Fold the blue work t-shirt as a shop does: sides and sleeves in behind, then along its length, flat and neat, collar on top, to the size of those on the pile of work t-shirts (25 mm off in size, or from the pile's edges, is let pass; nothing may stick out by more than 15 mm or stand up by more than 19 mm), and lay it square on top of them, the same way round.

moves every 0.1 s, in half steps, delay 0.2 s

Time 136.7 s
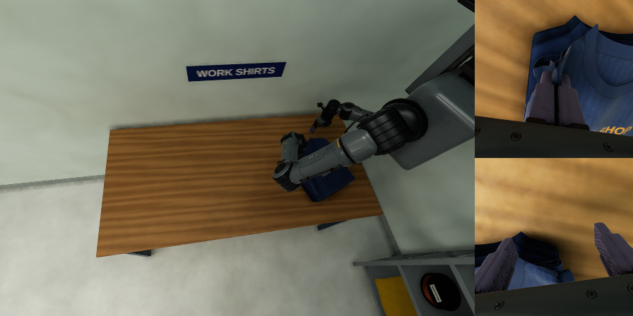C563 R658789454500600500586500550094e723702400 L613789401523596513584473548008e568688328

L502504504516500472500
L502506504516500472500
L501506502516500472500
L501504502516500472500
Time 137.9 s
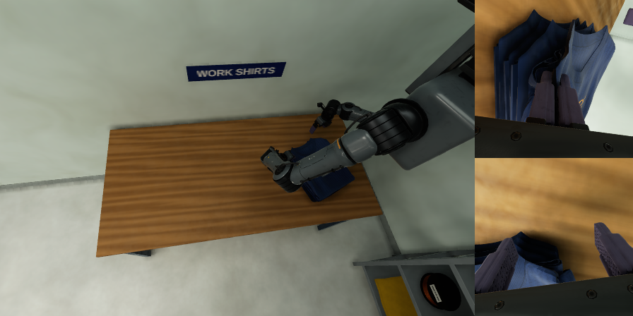C563 R658789453500600500586500550094e723702400 L614792403572556541549417528007e570690332

L501502502510500483500
L502502499508500484500
L498502501506500489500
hold
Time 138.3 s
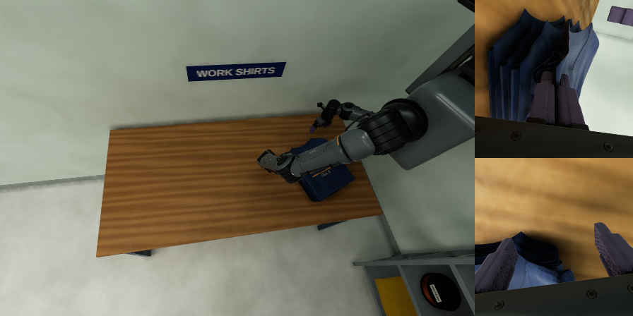C563 R658789453500600500586500550094e723702400 L613792403579541546536409520007e574692344

hold
L500500500500500500500
hold
L500500500500500500520
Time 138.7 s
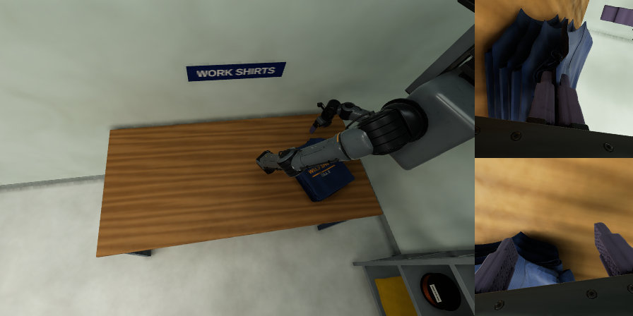C563 R658789454500600500586500550094e723702400 L613793403580537546533407518007e575692346

hold
L500500500
hold
hold
hold
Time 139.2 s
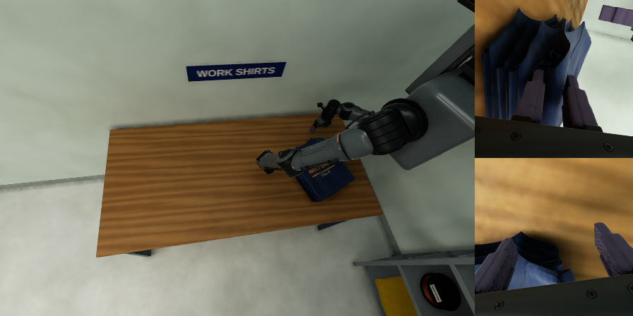C563 R658789453500600500586500550094e723702400 L613792403581537546532407518026e575692346

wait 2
L497500497
L496496495
L491494495499498503500
L492494497
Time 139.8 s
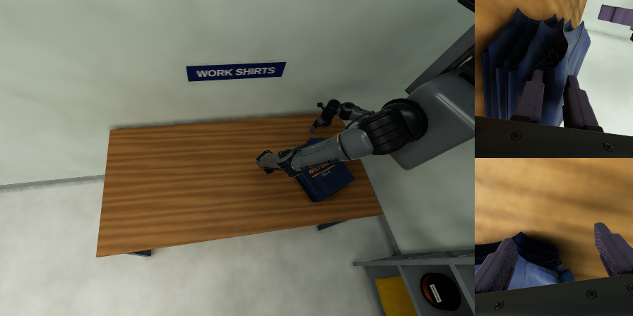C563 R658789454500600500586500550094e723702400 L613792403580537546532407518027e574691344

L491496495498500501500
L492498497
hold
hold
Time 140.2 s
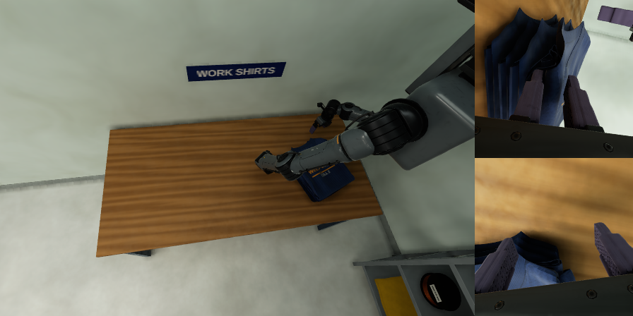C563 R658789454500600500586500550094e723702400 L611791402580538547533408519027e572691342

hold
hold
L500500500500500500491
hold
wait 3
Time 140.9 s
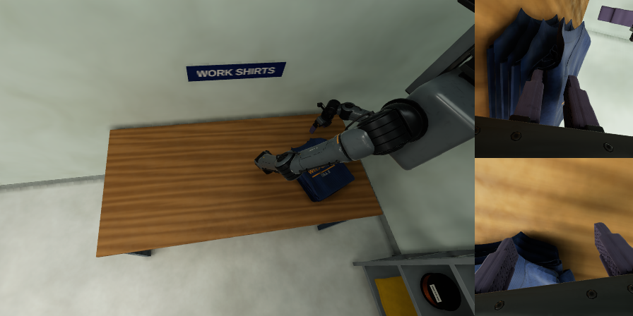C563 R658789454500600500586500550094e723702400 L611791402580538546533408519027e572691342

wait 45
L500498500500500500491
hold
hold
hold
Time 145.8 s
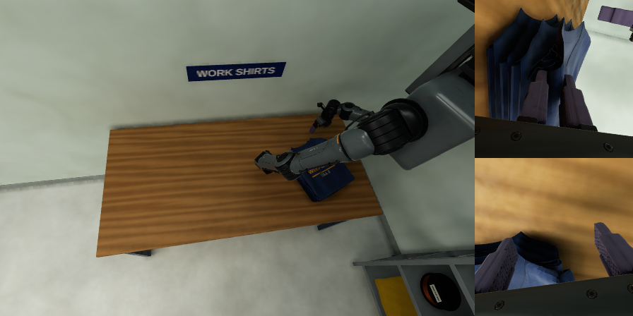C563 R658789454500600500586500550094e723702400 L611790402580538547533408519018e572691342

hold
hold
L500502500500500500495
L500500500500500500495
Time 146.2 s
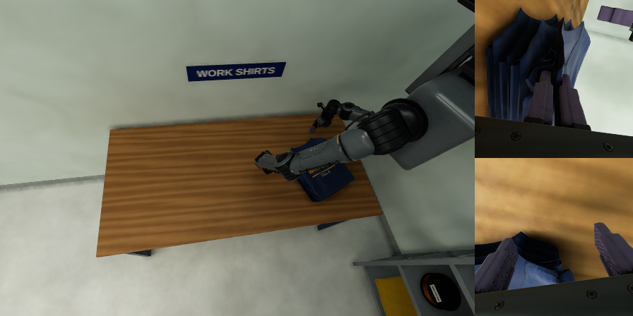C563 R658789454500600500586500550094e723702400 L611790402580538546533408519010e572691342

hold
L500500500
hold
L500500500500500500490
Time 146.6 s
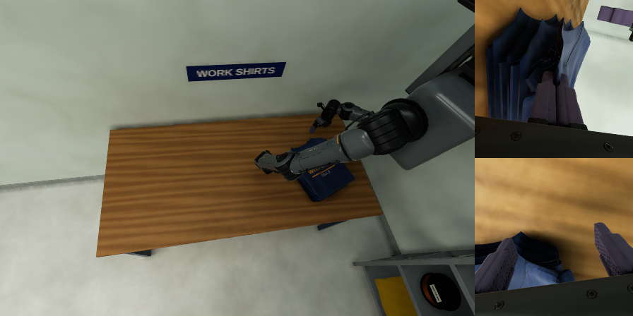C563 R658789454500600500586500550094e723702400 L611790401580538546533408519005e572691342

hold
hold
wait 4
L502494499504500500500
L504488498509500501500
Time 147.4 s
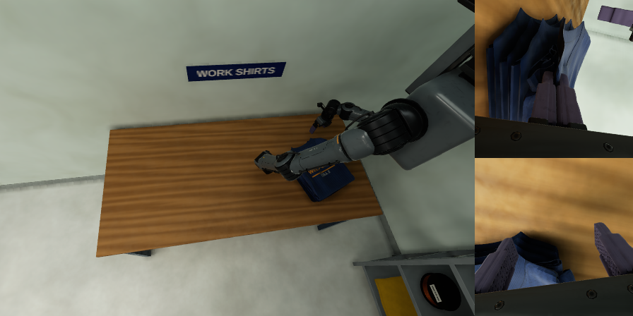C563 R658789454500600500586500550094e723702400 L611790401580538546533408519005e572691342

L505484496512500502500
L505480496512500504500
L506478498513500505500
L503476497513500505500
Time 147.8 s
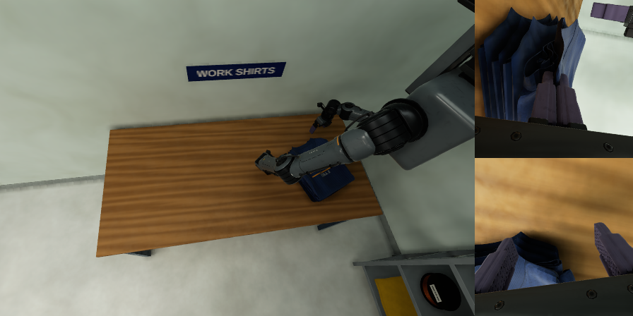C563 R658789454500600500586500550094e723702400 L612787401579536549535407512005e570690335

L504476498512500504500
L504478498512500504500
L506482498510500504500
L503486497508500503500
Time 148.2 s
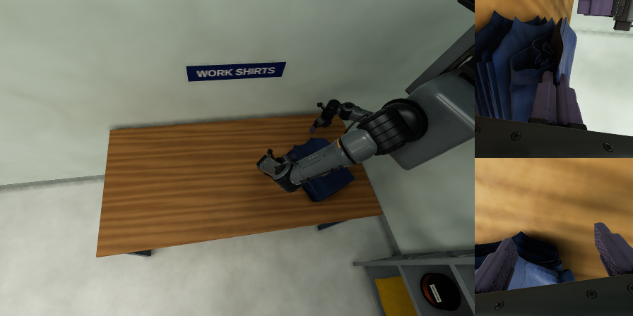C563 R658789454500600500586500550094e723702400 L613782400578534552538408504005e568689328

L501492497
Le506502500
L501500502502502499500
hold
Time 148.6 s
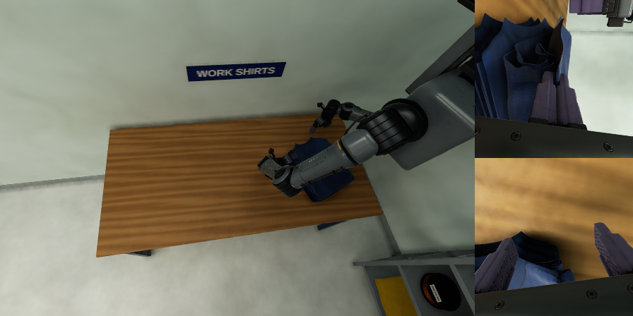C563 R658789453500600500586500550094e723702400 L613780400577534554539408501005e568688325

hold
hold
hold
hold
L501494497503500503500
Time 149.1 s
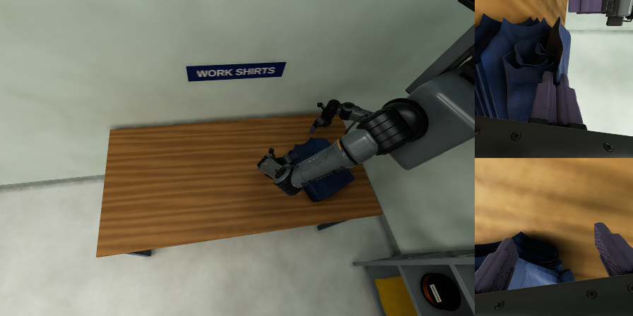C563 R658789454500600500586500550094e723702400 L613780400578533553539408500005e569688326

L504488494508500503500
L504486490510500504500
L507484491515500505500
L506482489515500505500
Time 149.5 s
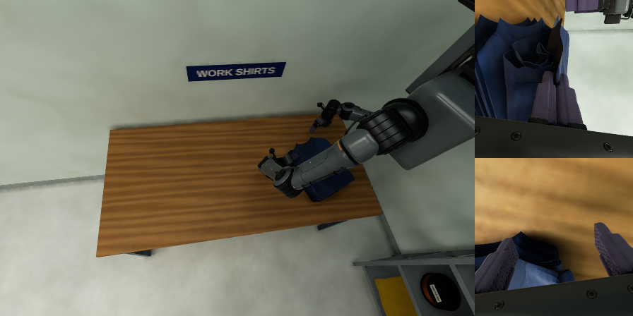C563 R658789453500600500586500550094e723702400 L614778399577532555541409495005e568687322

L506480489517500504500
L508480488517502504500
L508480488518502506500
L506482489515502505500
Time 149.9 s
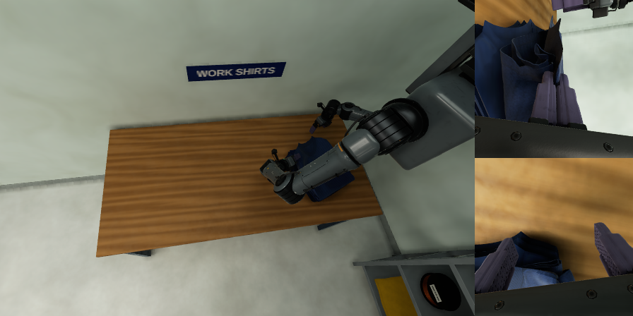C563 R658789453500600500586500550094e723702400 L616774397576528558545412484005e568686316

L506484489515502505500
L504486490512500504500
L505488491510500503500
L503492497
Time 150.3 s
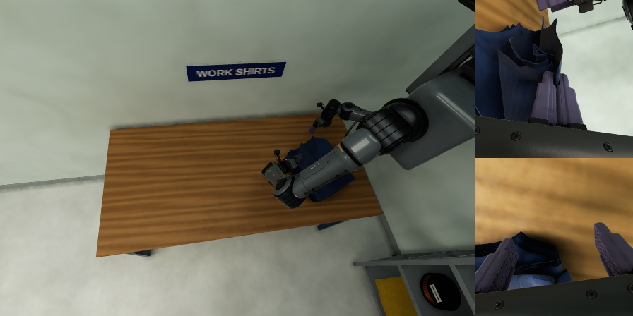C563 R658789454500600500586500550094e723702400 L617770394576525560548416475005e567684312

hold
hold
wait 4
L503502501502504495500
L503504501504508488500
